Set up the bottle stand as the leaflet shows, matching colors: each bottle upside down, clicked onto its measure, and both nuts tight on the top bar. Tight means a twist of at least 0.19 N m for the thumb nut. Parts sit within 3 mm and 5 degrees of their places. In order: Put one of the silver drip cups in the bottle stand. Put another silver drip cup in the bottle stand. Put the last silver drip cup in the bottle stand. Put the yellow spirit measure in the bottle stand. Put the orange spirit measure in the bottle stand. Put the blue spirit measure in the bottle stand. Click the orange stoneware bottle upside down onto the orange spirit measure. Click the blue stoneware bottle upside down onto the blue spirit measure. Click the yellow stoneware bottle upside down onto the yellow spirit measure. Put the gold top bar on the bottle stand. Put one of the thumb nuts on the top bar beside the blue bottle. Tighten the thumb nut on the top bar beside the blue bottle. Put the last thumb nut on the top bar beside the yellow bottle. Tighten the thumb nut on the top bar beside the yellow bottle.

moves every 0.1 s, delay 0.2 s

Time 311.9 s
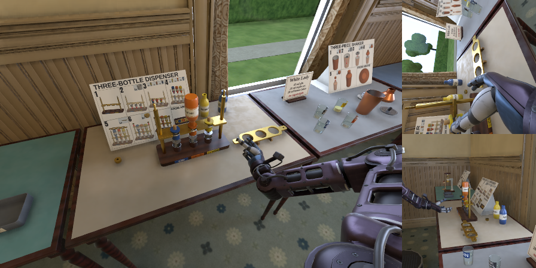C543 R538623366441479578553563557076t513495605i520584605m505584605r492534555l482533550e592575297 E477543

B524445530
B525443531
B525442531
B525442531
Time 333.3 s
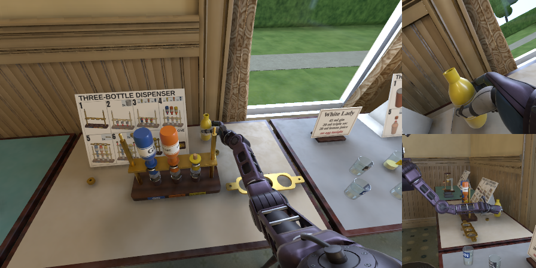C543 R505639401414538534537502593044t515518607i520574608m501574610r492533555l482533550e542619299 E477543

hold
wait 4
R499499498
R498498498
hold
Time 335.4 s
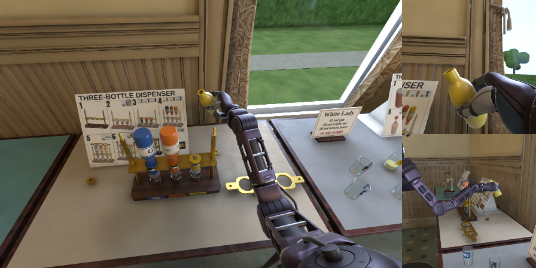C543 R507598394438554557523444579044t515518607i520574608m501574610r492533555l482533550e548621296 E477543

R495454478522500478500
R494459476521499478500
R493463474521499477500
R491470472521500477500
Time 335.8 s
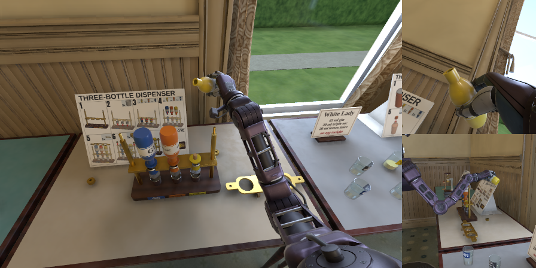C543 R507578387455551573502419558044t515518607i520574608m501574610r492533555l482533550e553618298 E477543

R489474470521500478500
R488480469521500478500
R489485468521500478500
R489492468521500477500
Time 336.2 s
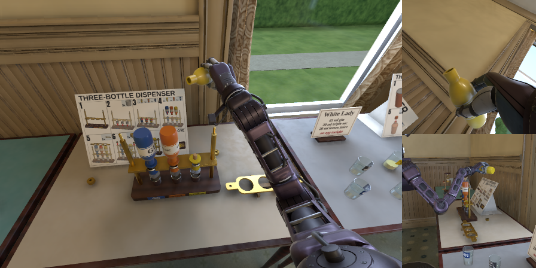C543 R504565377470540587474409532044t515518607i520574608m501574610r492533555l482533550e560614299 E477543

R489497468521499477500
R488503469521499478500
R488509470521499478500
R489516472521500477500
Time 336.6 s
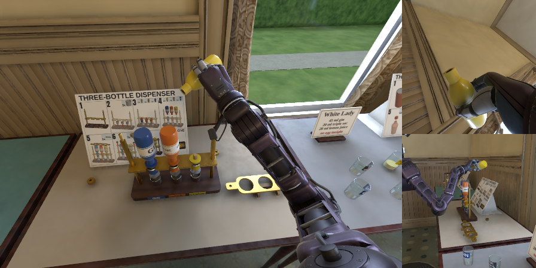C543 R501560365480520596446416506044t516518607i520574608m501574610r492533555l482533550e568612297 E477543

R492521474521500477500
R493528476521500477500
R495533479521500478500
R497539483521500478500
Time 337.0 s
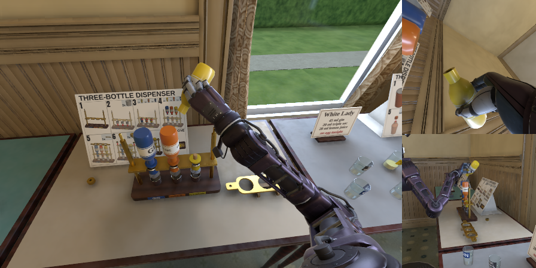C543 R497565353482497598423439484044t516518607i520574608m501574610r492533555l482533550e575612290 E477543

R499544486521500477500
R500550489520500478500
R501553493518500480500
R500547500513500486500
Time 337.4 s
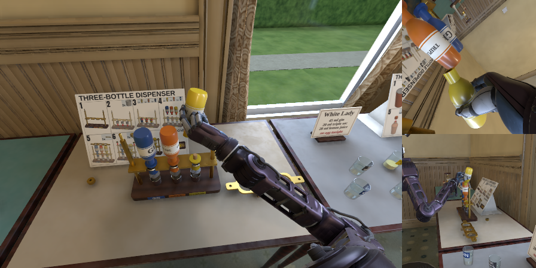C543 R496579346478474594408472471043t516518607i520574608m501574610r492533555l482533550e580616278 E477543

R499536505507500492500
R499519505
R499507502500500499500
hold
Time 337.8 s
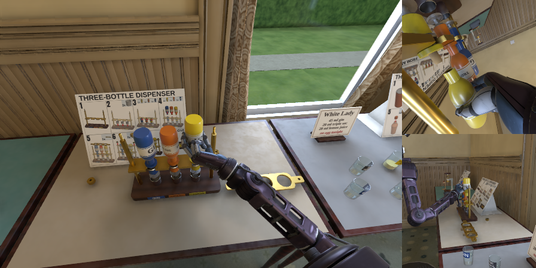C543 R496597345471461587405498468043t516518607i520574608m501574610r492533555l482533550e575623266 E477543

hold
hold
hold
hold
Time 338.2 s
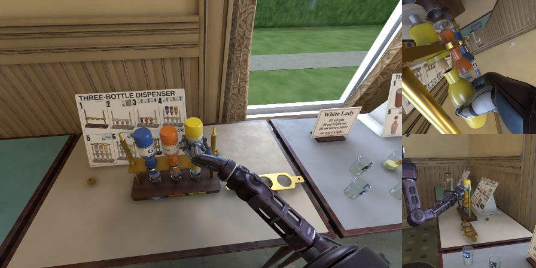C543 R496599345471461587405499468043t516518607i520574608m501574610r492533555l482533550e575624266 E477543

hold
hold
R499500501
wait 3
R500500500501500499500
R501501500
R501501500
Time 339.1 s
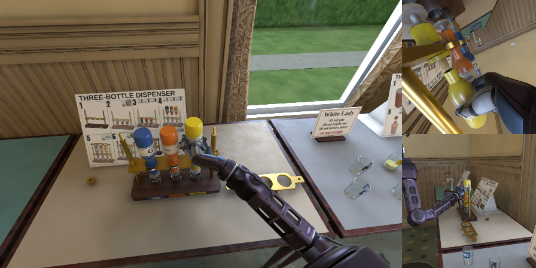C543 R496599346471461587405499468043t516518607i520574608m501574610r492533555l482533550e574624266 E477543

R500501500
R499504500
R499508500
R499512500
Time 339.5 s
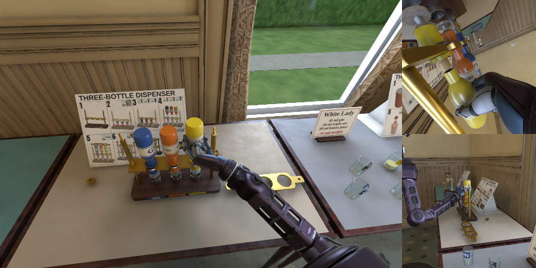C543 R496599346470461587405500468043t516518607i520574608m501574610r492533555l482533550e574624266 E477543

R499513499
R499513500
R499511500
R499508500
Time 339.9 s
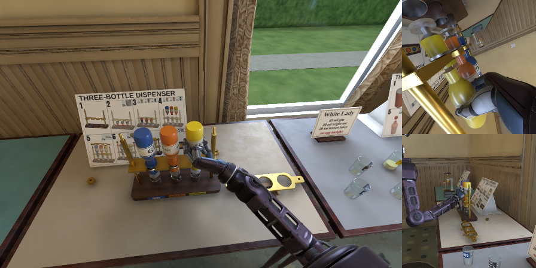C543 R496604346470461587405500468043t516518607i520574608m501574610r492533555l482533550e572626263 E477543

hold
hold
hold
R499503501t501510498i501503499m506507496r500500499l500500499
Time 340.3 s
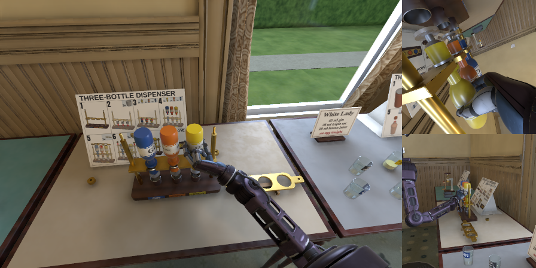C543 R496606347471460587405499467044t513518607i519575608m499574610r492533555l482533550e570628262 E477543

R499501502t500512497i500493500m505497495r500500498l500500498
Rt502526492i499483500m504486495r500500497
R499501498t503521495i500484501m501488498l501500498
R503506486t504526489i500472495m501476495r500500498l501501498
R509511474499501500500t503521491i500477496m500481496r500500498
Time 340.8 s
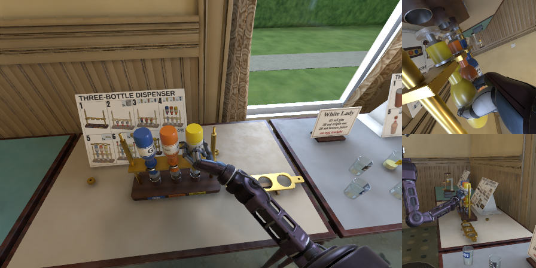C543 R496606347470461587405499468044t513519607i518576607m504575606r492533553l482533548e570627262 E477543

R520516467493502502500t500513495i500482497m501486497r500500498l500500498
R532515465486504505500t500511497i500486498m501491498r500500498l500500498
R538511480479506507500t499497500i500493499m501501500r500500498
R536509496474507509500t499477502i501512500m500511501r499500504l500499504
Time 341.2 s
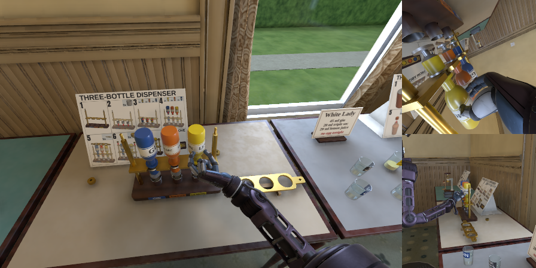C543 R502610338473465590405496470021t514529602i519563605m504562604r492533551l483533546e572628253 E477543

R533510508472507509500t499475502i500518501m500514501
R531512513472507510500
R530515518472507510500r500501502
R528518521472508510500l500500501
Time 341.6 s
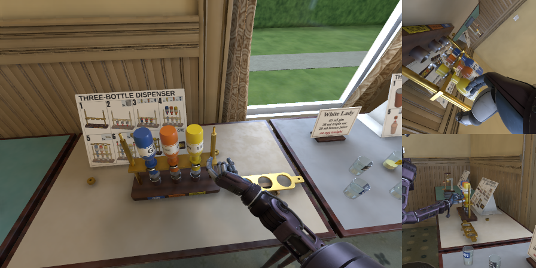C543 R516615337483497599404476483053t513508605i520573606m505574605r491533554l482532549e583620244 E477543

R526520522472509510500
R524521521473510510500
R524520519473512510500
R523518516475513510500
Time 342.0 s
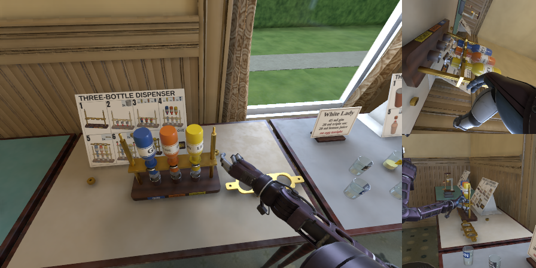C543 R528624345492533594409460507062t512502605i520577606m505577605r492534555l482532550e592611250 E477543

R521515511476515511500
R520513507477517511500
R519509502478519510500
R520507500478520510500
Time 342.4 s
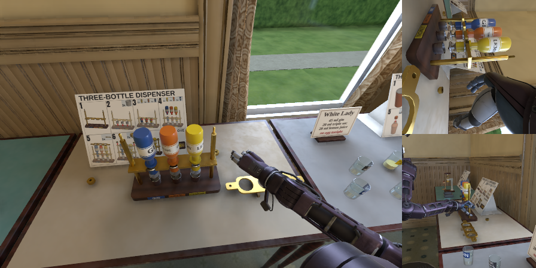C543 R538632350501563577420454538062t512502605i520577606m505577605r492534555l482532550e597604257 E477543

R519505497478520509500
R519504496479520509500
R519504494479520509500
R520504493479521509500
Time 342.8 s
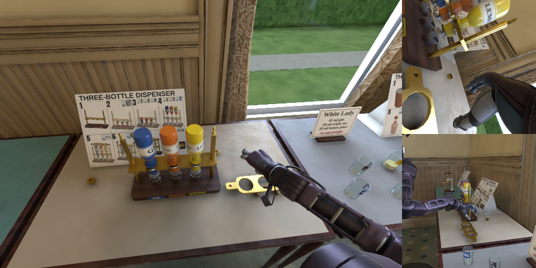C543 R546636349509584553441462571062t512502605i520577606m505577605r492534555l482532550e599601259 E477543

R519504492480520509500
R518504491480520509500
R518506490480520509500
R517509491481519508500e503493505
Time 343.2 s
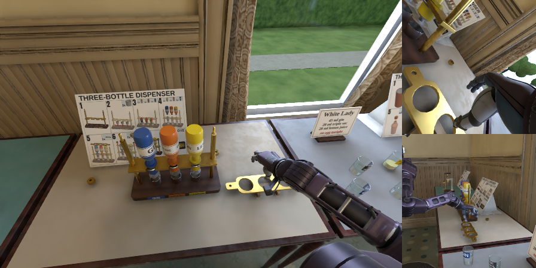C543 R554638345507597524468479593062t512502605i520577606m505577605r492534555l482532550e600599261 E477543

R512516494487513505500
R505519497493507502500
R500514499
R499506499
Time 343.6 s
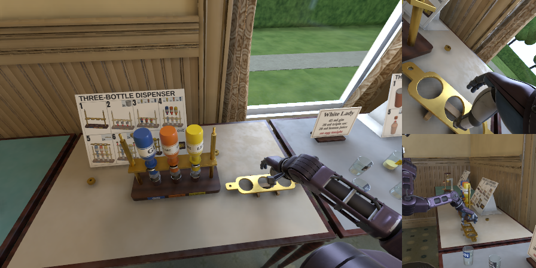C543 R560643341500600501491499600062t512502605i520577606m505577605r492534555l482532550e601597262 E477543

hold
hold
hold
hold
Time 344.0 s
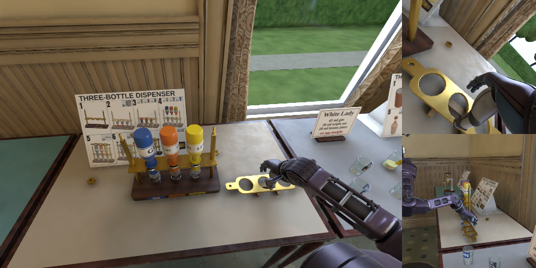C543 R560646341500600500492500600062t512502605i520577606m505577605r492534555l482532550e600599262 E477543

hold
Rt500488499i500509500m500512500
hold
Ri500509499
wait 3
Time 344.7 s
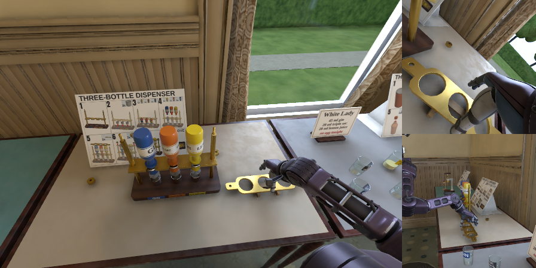C543 R560646341500600500492500600081t512491604i520586605m505588605r492534555l482532550e600598262 E477543

hold
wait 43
R499504500
R500511499500500501500
R500517499
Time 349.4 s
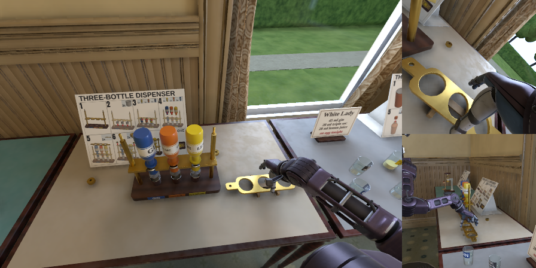C543 R560646341500600500492500600081t512491604i520588604m505588605r492534555l482532550e600598262 E477543

R501518499
R500514500
R499507500
hold
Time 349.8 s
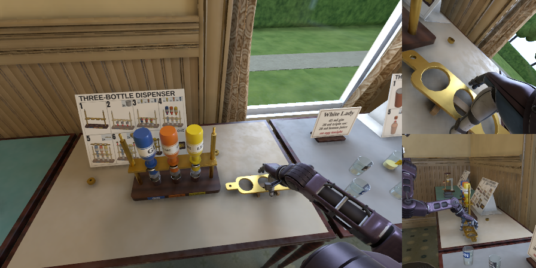C543 R561652341499600500492500600081t512491604i520588604m505588605r492534555l482532550e599601261 E477543

hold
hold
Rt503515501i498495501m498487500
Rt504524502i498484503m498482500
Rt505537501i500481503m498486502
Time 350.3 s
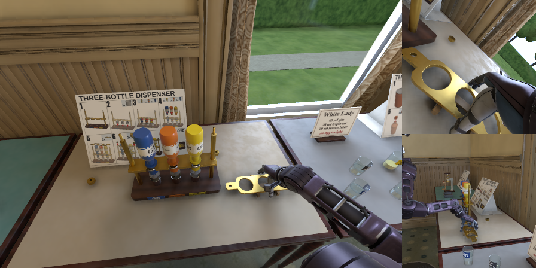C543 R560653341500600500492500600081t512491604i520588604m505588605r492534555l482532550e598602261 E477543

Rt503532499i501483502m497491503
Rt502536497i502481501m497492504
Rt500537496i503481501m496490503
Rt499536496m498488501
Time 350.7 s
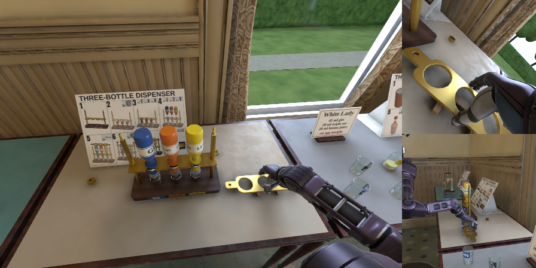C543 R561653341500600500492500600065t516504606i519581606m502581608r492534555l482532550e598602261 E477543

Ri500480501m499487500
Ri499479501m500487500
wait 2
R500494500
R500487500
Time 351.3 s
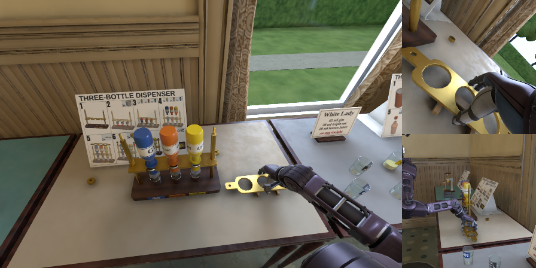C543 R560653341499600500492500600064t515505607i522582606m499582610r492534555l482532550e598602261 E477543

R499483500
R498484500
R498489500
hold
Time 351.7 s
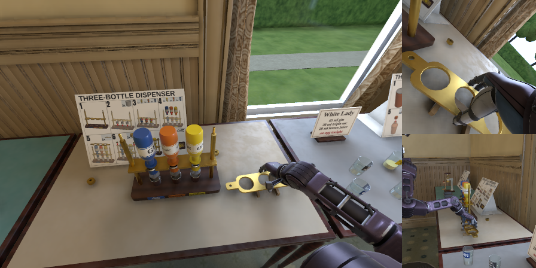C543 R561649340500600500492500600064t514505607i522581606m499582610r492534555l482532550e599600261 E477543

hold
hold
hold
hold
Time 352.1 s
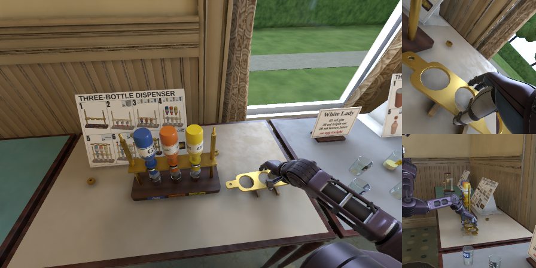C543 R560647341500600500492500600064t514505607i522581606m499582610r492534555l482532550e600599261 E477543

hold
R499497500
R499491500e502489501
R499483500e502480501
R499475499e501475501
R499470499e502474500
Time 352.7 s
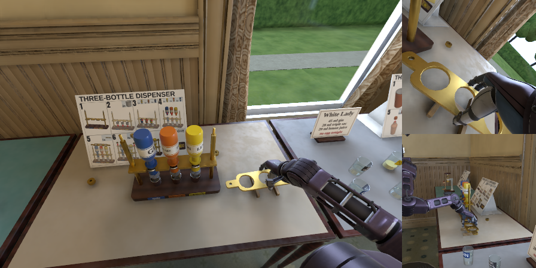C543 R560647341499600500492500600064t514505607i522581606m499582610r492534555l482532550e600600262 E477543

R499473500e501476500
R499476500e500477501
R499478500e500478500
R499477500e500478500
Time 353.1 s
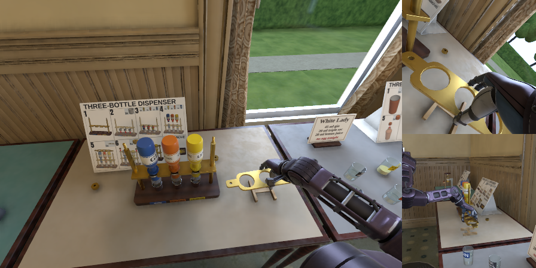C543 R560645341500600500492500600064t514505607i522581606m499582610r492534555l482532550e600599262 E477543

R499477500e500477500
R499481499e499479500
R499488499e499485499
Re499493500
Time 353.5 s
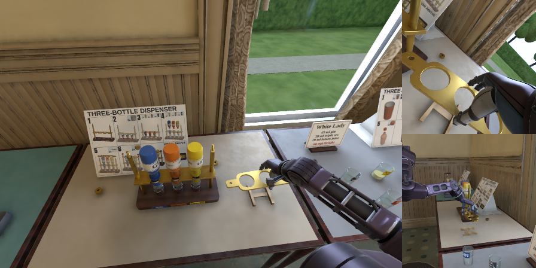C543 R560646341500600500492500600064t514505607i522581606m499582610r492534555l482532550e600599262 E477543

hold
hold
hold
R497496499500499500500
R489488497499498503500
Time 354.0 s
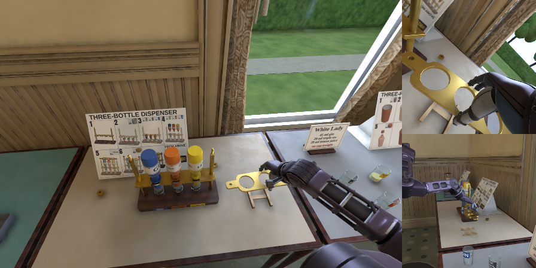C543 R560647341500600500492500600064t514505607i522581606m499582610r492534555l482532550e600598262 E477543

R478478494497496506500
R468469492496495508500
R461463492496494509500
R459461492495494510500
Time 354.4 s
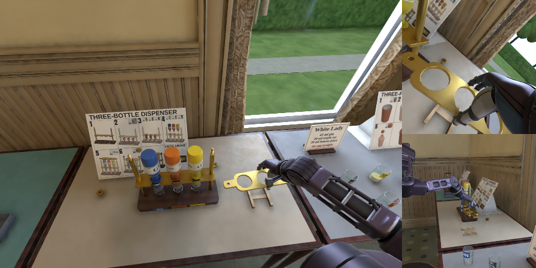C543 R556643339496600498489501599064t514505607i522581606m499582610r492534555l482532550e601597263 E477543

R458460493495494510500
R457461494495494510500
R455461495495494510500e499474534
R455462496495494510500e498466537
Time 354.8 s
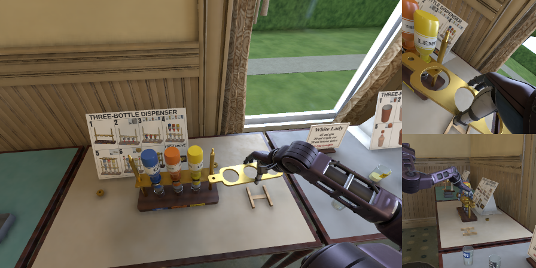C543 R541629336483598491481505598064t514505607i522581606m499582610r492534555l482532550e601592271 E477543

R456463498495495510500e491477536
R456463501495496510500e481497535
R454462503495496509500e473506538
R452464505495496508500e468505541
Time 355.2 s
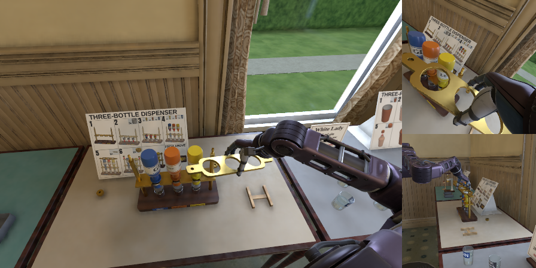C543 R523614334472595483472509596064t513505607i522581606m499582610r492534555l482532550e599582285 E477543

R451465507495496507500e463499543
R450467510495497506500e461494542
R450468512495498505500e460487540
R451472513496499503500e459481536
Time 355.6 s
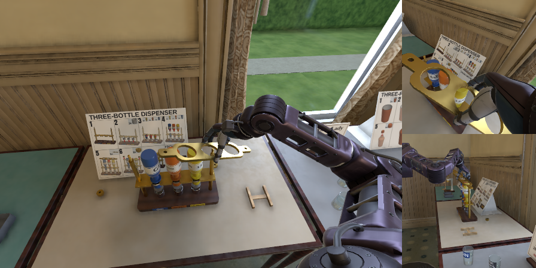C543 R505600335463589474466513593064t513505607i522581606m499582610r492534555l482532550e587584301 E477543

R451474515497501501500e458475533
R451482516500505495500e455467531
R454492516504509490500e457460526
R468507509509512484500e467453518
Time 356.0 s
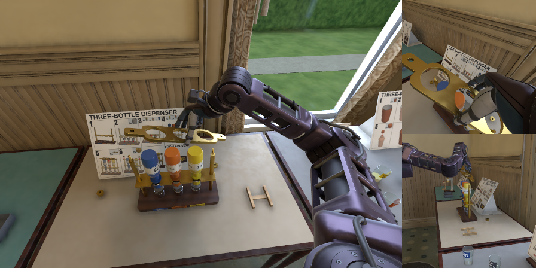C543 R485589341461586468464518592064t513505607i522581606m499582610r492534555l482532550e569578316 E477543

R486521500513513480500
R502534492515513479500e480453505
R509539490514512481500e478455502
R509537493509509487500e482470501
